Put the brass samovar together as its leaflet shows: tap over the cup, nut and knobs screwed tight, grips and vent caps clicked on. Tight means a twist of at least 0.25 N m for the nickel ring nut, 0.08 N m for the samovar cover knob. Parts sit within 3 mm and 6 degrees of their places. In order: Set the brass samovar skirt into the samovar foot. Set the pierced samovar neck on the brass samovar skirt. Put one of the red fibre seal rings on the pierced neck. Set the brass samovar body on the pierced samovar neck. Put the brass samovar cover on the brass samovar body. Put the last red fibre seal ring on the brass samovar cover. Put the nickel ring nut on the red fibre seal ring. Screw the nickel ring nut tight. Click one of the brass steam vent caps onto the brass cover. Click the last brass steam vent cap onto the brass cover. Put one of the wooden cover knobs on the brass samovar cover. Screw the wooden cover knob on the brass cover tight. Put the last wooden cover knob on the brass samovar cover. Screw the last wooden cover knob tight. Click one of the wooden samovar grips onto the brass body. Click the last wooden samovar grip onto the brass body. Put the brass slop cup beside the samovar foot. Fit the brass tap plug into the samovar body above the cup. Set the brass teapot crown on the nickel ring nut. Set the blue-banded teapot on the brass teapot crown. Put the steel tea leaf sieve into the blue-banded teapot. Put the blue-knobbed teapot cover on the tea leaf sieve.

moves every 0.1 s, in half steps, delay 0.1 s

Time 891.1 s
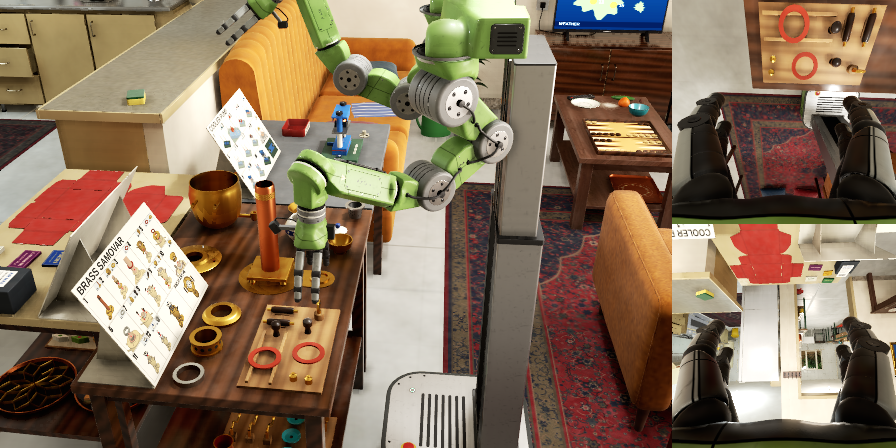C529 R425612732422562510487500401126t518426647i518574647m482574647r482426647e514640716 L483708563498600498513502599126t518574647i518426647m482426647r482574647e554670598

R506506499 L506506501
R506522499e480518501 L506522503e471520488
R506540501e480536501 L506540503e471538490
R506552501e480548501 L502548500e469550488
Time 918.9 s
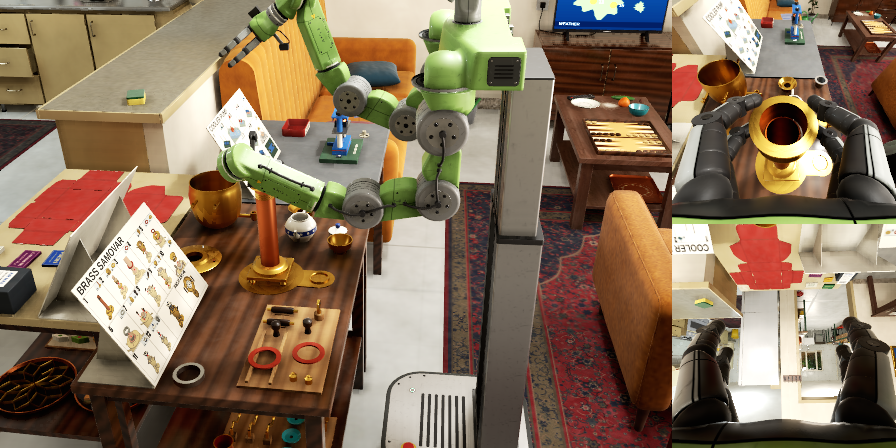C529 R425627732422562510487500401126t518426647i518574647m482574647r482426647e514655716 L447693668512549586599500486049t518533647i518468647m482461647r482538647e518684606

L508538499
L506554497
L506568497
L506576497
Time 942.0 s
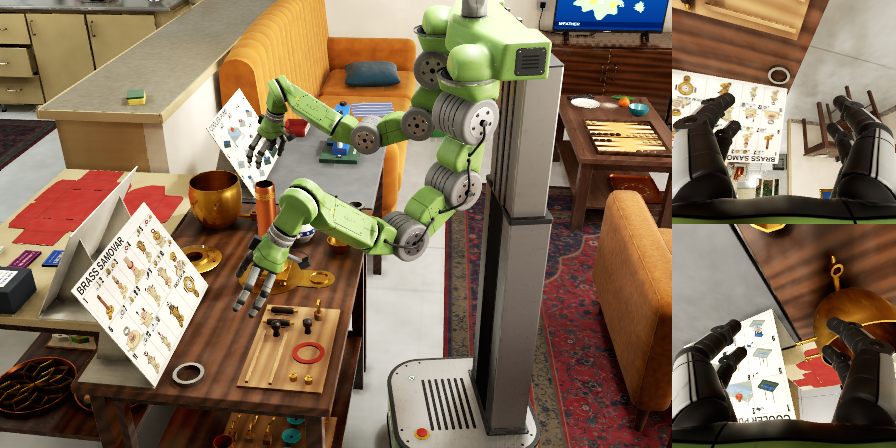C529 R432725769472594516451500413095t518445647i518555646m482555646r482445646e522693740 L454713558448585493513500401110t518563647i518437647m482437647r482562647e547700602

B489438571
R504502501 B489440568
B490444564
B491451558
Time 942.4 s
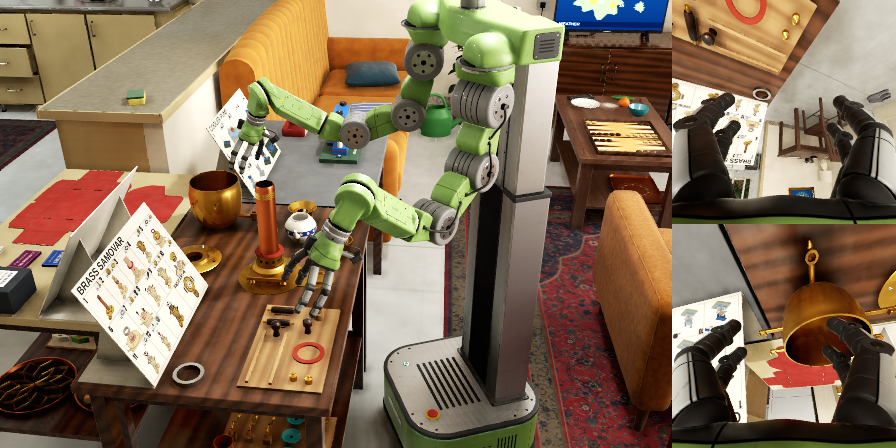C529 R417725760469595510470500405095t518445647i518555646m482555646r482445646e511693750 L483713558451585483534500406110t518563647i518437647m482437647r482562647e564700620

B490458551
B491467540
L504508489 B493478528
B496490516
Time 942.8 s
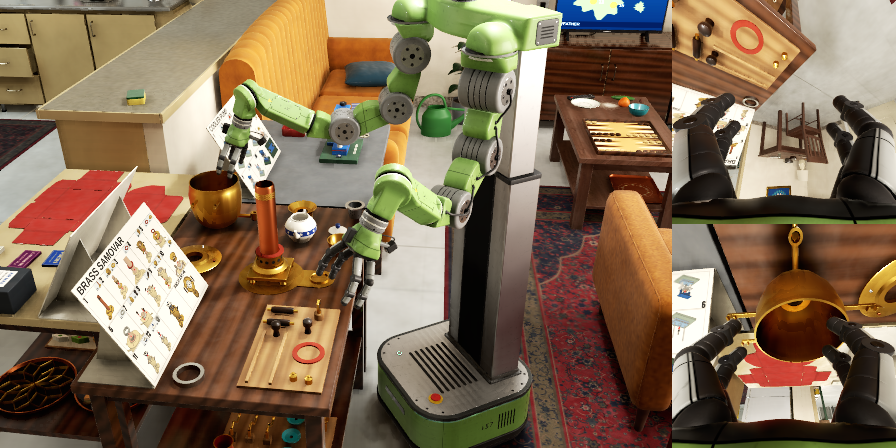C529 R408726753468595505484500401095t518445647i518555646m482555646r482445646e504693754 L501713563454585476546500411110t518563647i518437647m482437647r482562647e573700632

hold
hold
hold
hold
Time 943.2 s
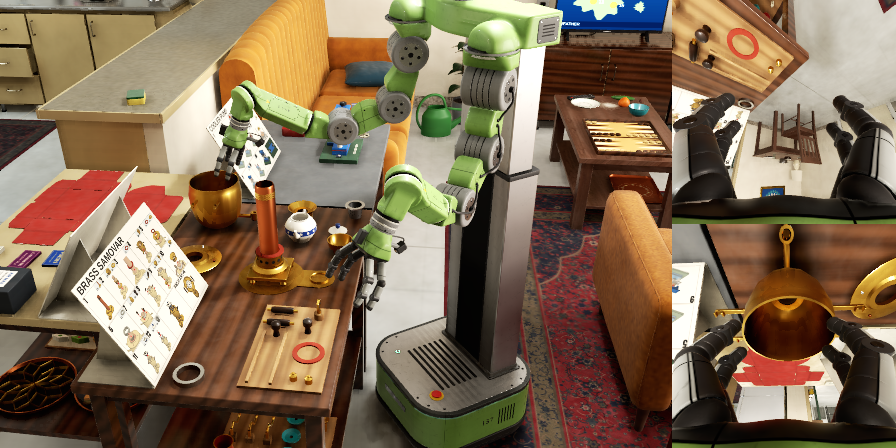C529 R408725750468595505485501401095t518445647i518555646m482555646r482445646e504693753 L504713561454585475548500412110t518563647i518437647m482437647r482562647e573700632

hold
R491508500
R479516497
R467524496500498500500
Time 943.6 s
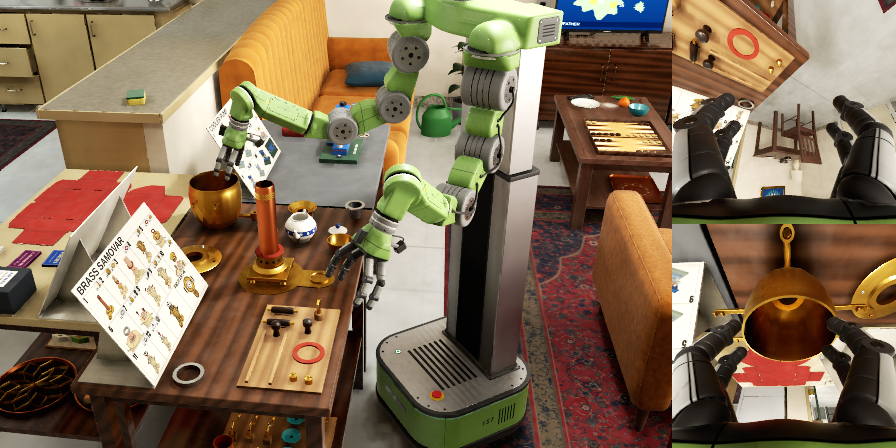C529 R406727750468595505485500401095t518445647i518555646m482555646r482445646e502692753 L504713562454585475548500412110t518563647i518437647m482437647r482562647e574700632

R461532498
R467534500
R482536500
R493534501
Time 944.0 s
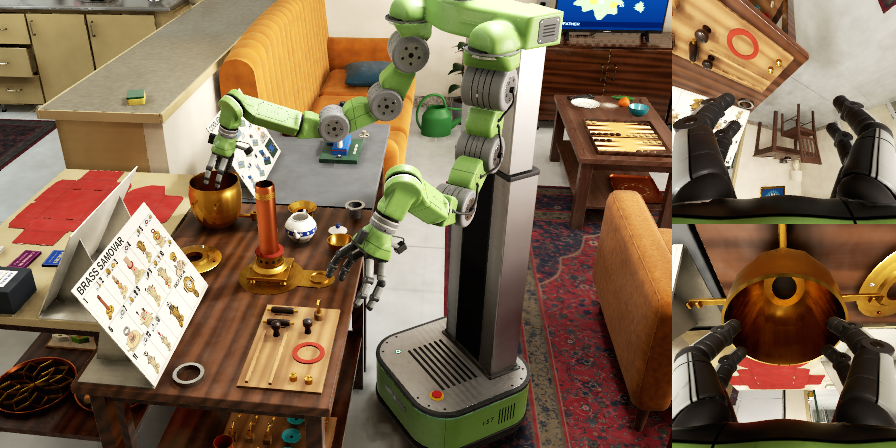C529 R397734750469595505486500401095t518445647i518555646m482555646r482445646e496690753 L504713562454585475548500412110t518563647i518437647m482437647r482562647e574700632

R503532499t500498500i500502500m500502500r500498500
R507528499t500492500i500508500m500508500r500492500
R507522499499498502500t500487500i500514500m500513500r500487500
Rt500484500i500522498m500516500r500484500
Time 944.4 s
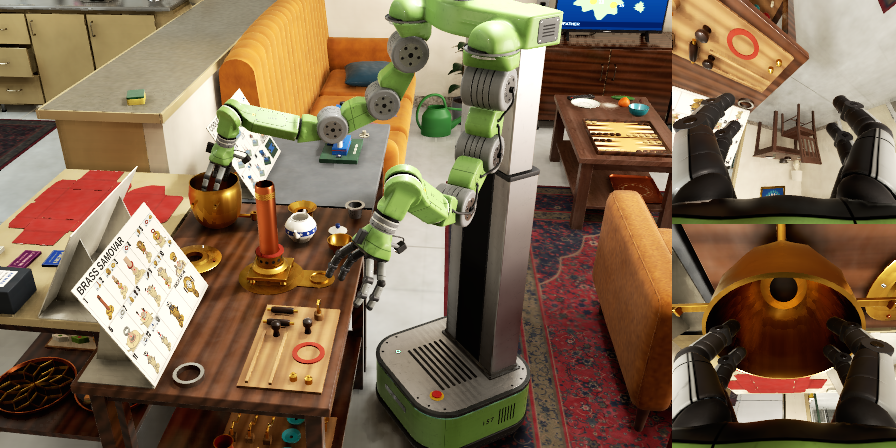C529 R396741750468595505486500401103t518440647i518558647m482560647r482440647e497691753 L504713562454585475548500412110t518563647i518437647m482437647r482562647e574700632

Rt500481496i500528493m500517497r500483497
Rt500480491i500534485m500522491r500476490
Rt500473482i500540475m500532482r500467481
Rt500461473i500548465m500543473r500457473
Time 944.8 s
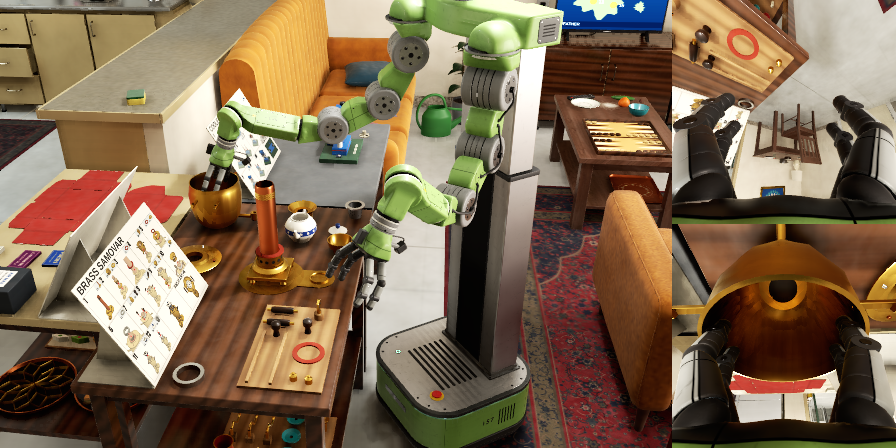C529 R396741750468595504487499401117t518435648i518567650m482565649r482434648e497691753 L504713562454585475548500412110t518563647i518437647m482437647r482562647e574700632

Rt500452466i500557453m500553463r500449463
Rt501446462i500563445m500560455r500446457
R509506504t501442456i500564441m500565446r500444450
Rt501441456i500564440m500566440r500441443
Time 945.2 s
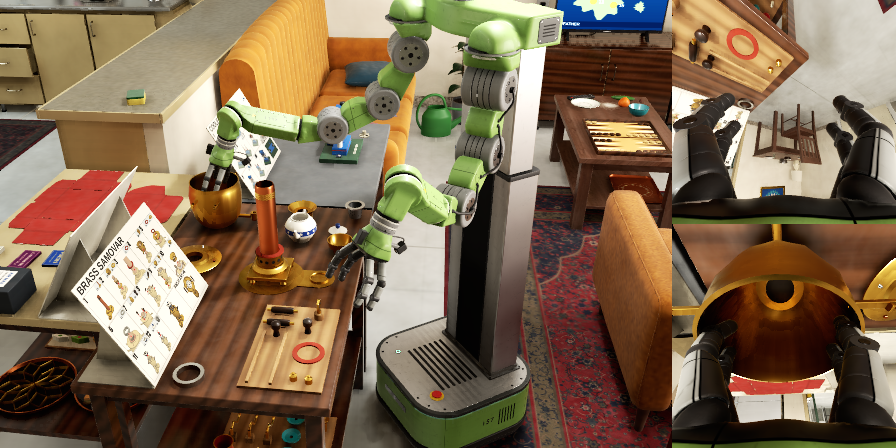C529 R396741749468595502487498401108t518441647i518565651m482562651r482430648e497691754 L504713562454585475548500412110t518563647i518437647m482437647r482562647e574700632

Rt501440455
Rt501439455
Rt501438455
Rt502438455
Rt502438455
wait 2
R508488502t502440454
R509470500
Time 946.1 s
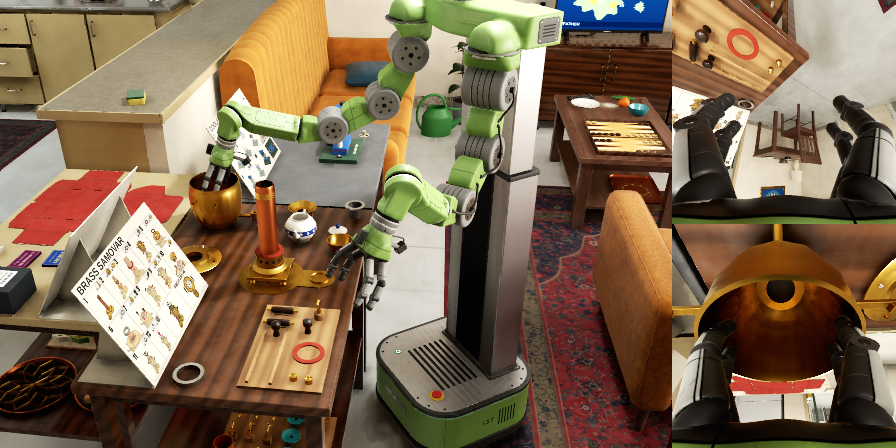C529 R396741749469595503487499401111t518438649i518566651m482563650r482431649e497691754 L504713562454585475548500412110t518563647i518437647m482437647r482562647e574700632

R510446493t502441454
R515424483
R527416460t503440451
R538412443
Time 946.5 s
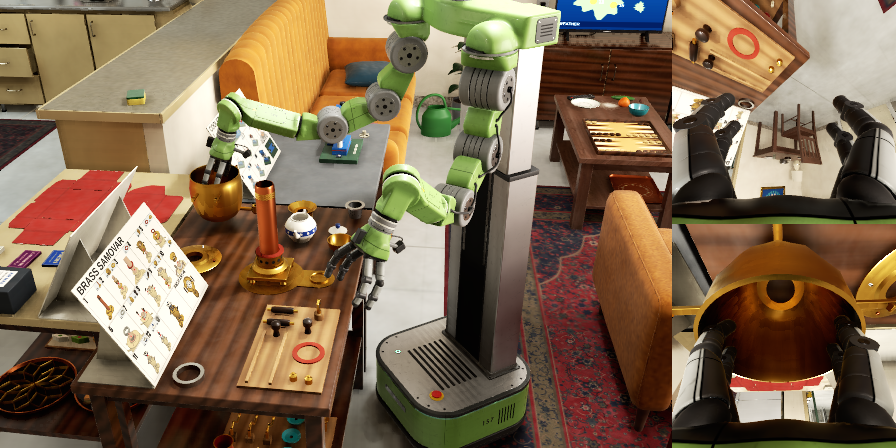C529 R399731746469595504487500401111t518438649i518565651m482563651r482431648e498690752 L503713562454585475548500412110t518563647i518437647m482437647r482562647e574700632

R539410434t503440451
R539412434t503440451
R540414433t503439451
R542414434t503439451
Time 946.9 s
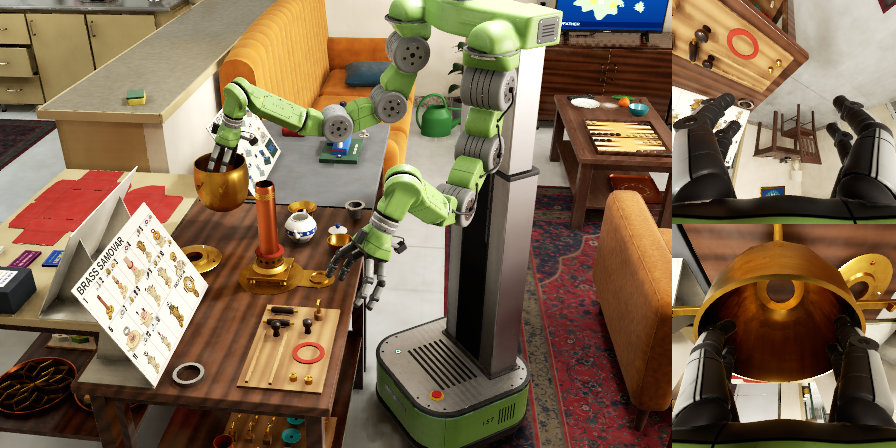C529 R407715732469595504487500401112t518438649i518565651m482563651r482431648e500686745 L503713562454585475548500412110t518563647i518437647m482437647r482562647e574700632

R542412434502502501500
R545412433t503440451
R545410433501500503500
R545412433
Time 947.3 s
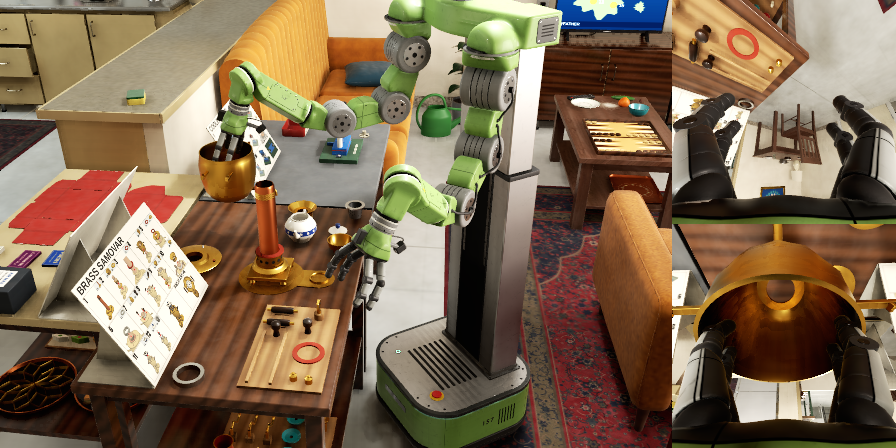C529 R416699718469595505486501401112t518438649i518566651m482563651r482431648e502679738 L503713562454585475548500412110t518563647i518437647m482437647r482562647e574700632

R545412433t503440451
R546412433
R546410433t503439451
R546412433
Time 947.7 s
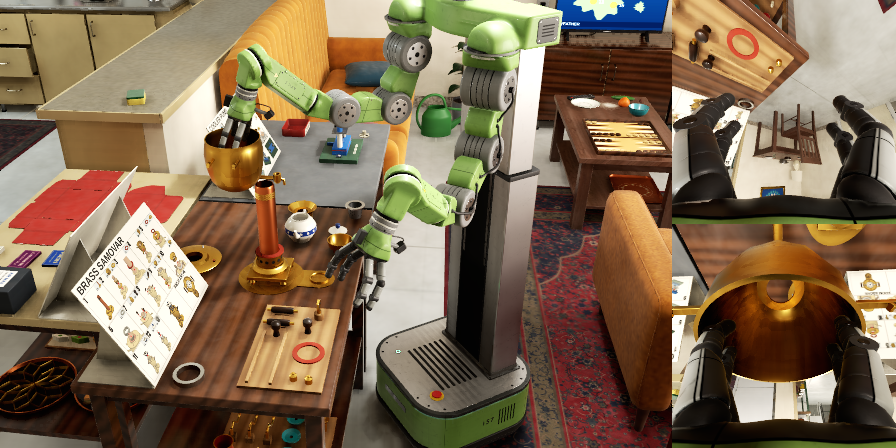C529 R424683704468595505486501401112t518437649i518565651m482563651r482431648e504667731 L503713562454585475548500412110t518563647i518437647m482437647r482562647e574700632

R546412433
R546414433
R551420429t504440451
R554432426502500501500
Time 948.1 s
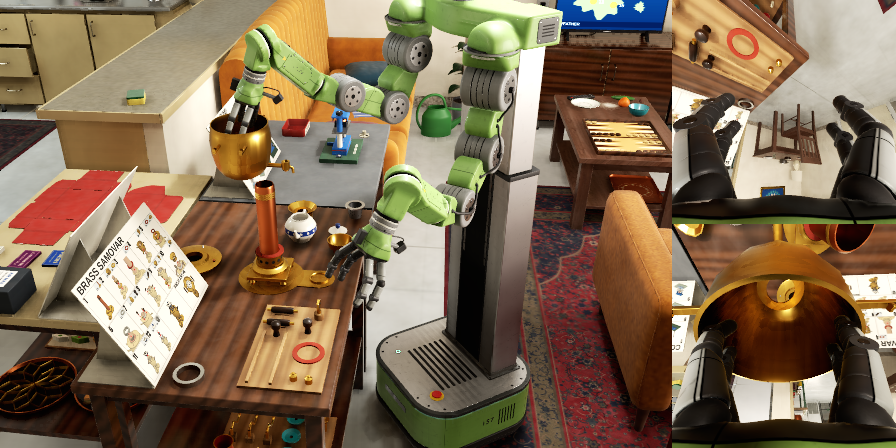C529 R432667689468595506486501401109t518440648i518566651m482563651r482431648e508652723 L503713562454585475548500412110t518563647i518437647m482437647r482562647e574700632

R559450420t504436451e510420460 Le482494492
R561470416e508440460 Le480496491
R556486422
R547500438t504441450
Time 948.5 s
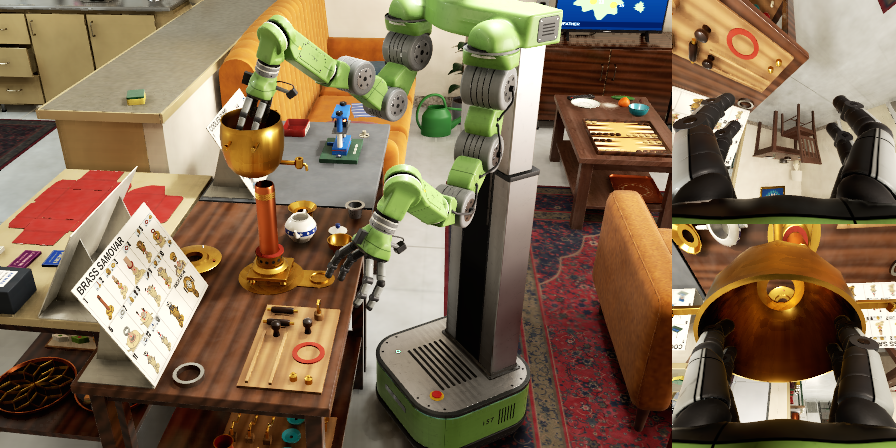C529 R443661671468594507485502401111t518438649i518566651m482563651r482431648e515641716 L504713562454585475548500412110t518563647i518437647m482437647r482562647e573700632

R533504458
R522502477t504436450
R515496492t504438449
hold
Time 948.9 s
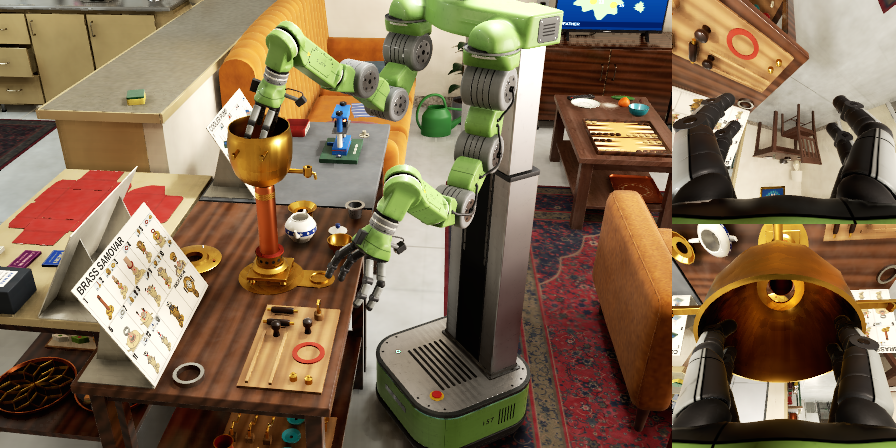C529 R447663665468595506485502401109t518440648i518566651m482563651r482431648e516642712 L503713562454585475548500412110t518563647i518437647m482437647r482562647e573700632

Rt504435449
R510494502t504436449
Rt504434451
Rt504434449
Rt504439448
Rt504437448
Rt504433450
Rt504435456
Rt504432451
Rt504434450
hold
Rt504436449
Rt505437449
Rt505434451
Rt505434449
Rt505439448
Rt505438448
Rt505434451m500566440
Rt505432450
Rt505434450m500566440
hold
Rt505435449m500566440
Rt505437449
Rt505436449m500566440
Rt505440448r500441442
Rt505438448i500563440m500566440
Rt505434450
R511500505497498501500t505432450m500566440
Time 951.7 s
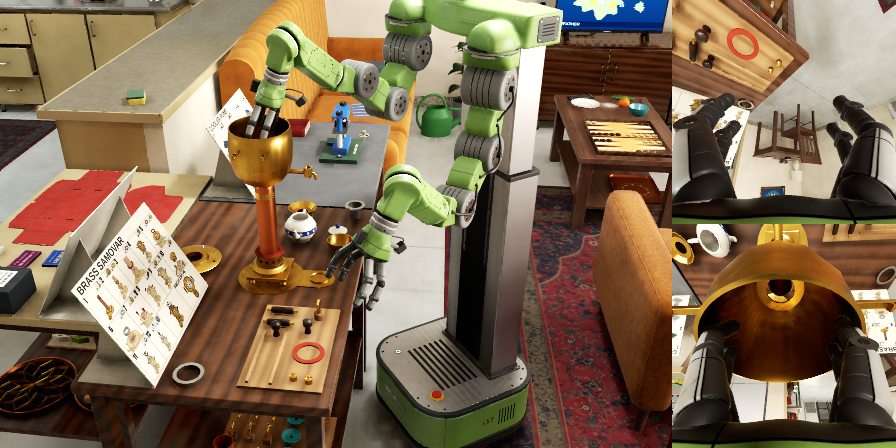C529 R447663665468595506486502401106t518444647i518566651m482563651r482431648e516642712 L503713562454585475548500412110t518563647i518437647m482437647r482562647e573700632

R513510510496496500500t505432451
R511516510496498500500m500566440
R510516507t505434450
R510516502500500500500m500566440
